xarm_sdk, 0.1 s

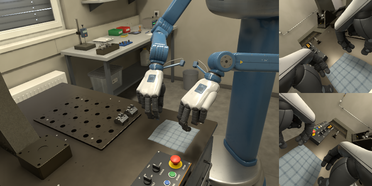R 565 259 77, -5 3 -100, 63 78 -1, 34, tips 22 39 176, 33 94 178, 9 94 178, -14 57 93, -30 55 84. L 457 386 79, 3 -5 -100, -89 -46 -1, 36, tips 22 -37 177, 34 -94 178, 9 -94 178, -14 -57 94, -31 -55 85. Camera 784 1075 612, -15 -88 -45, -98 21 -7
right.set_servo_cartesian([565.4, 259.5, 76.6, -179.4, -3.3, 141.0])
right.set_gripper_position(209)
right.move_thumb(21.8, 39.1, 176.1)
right.move_index(33.3, 94.0, 177.7)
right.move_middle(8.5, 93.8, 177.6)
right.move_ring(-13.8, 57.0, 93.4)
right.move_little(-30.3, 55.4, 84.3)
left.set_servo_cartesian([456.8, 385.6, 79.3, -179.7, -3.2, -62.5])
left.set_gripper_position(224)
left.move_thumb(21.5, -37.0, 176.6)
left.move_index(33.8, -94.1, 178.1)
left.move_middle(8.5, -94.4, 177.8)
left.move_ring(-14.1, -56.6, 94.0)
left.move_little(-30.6, -55.0, 84.5)

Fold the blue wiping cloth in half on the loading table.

right.set_servo_cartesian([559.7, 266.0, 46.4, -180.2, -3.8, 145.1])
right.set_gripper_position(227)
right.move_thumb(20.8, 38.1, 176.1)
right.move_index(33.3, 95.0, 177.7)
right.move_middle(8.5, 94.8, 177.6)
right.move_ring(-13.7, 56.9, 94.4)
right.move_little(-30.3, 55.4, 85.3)
left.set_servo_cartesian([459.5, 377.4, 45.1, -179.3, -3.5, -60.6])
left.set_gripper_position(194)
left.move_thumb(21.5, -38.0, 176.6)
left.move_index(33.8, -95.1, 178.1)
left.move_middle(9.5, -94.4, 177.8)
left.move_ring(-14.1, -57.6, 94.0)
left.move_little(-29.6, -55.0, 84.6)
